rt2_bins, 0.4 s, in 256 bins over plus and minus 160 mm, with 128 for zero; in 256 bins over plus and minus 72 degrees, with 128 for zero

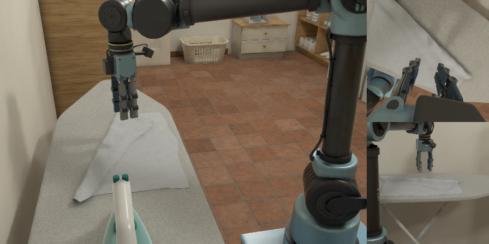R 493 510 992, 0 0 -100, 97 25 0, 47. Camera -471 543 1409, 88 -18 -44, -20 -98 0

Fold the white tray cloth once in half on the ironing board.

0 95 149 138 128 127 68 127
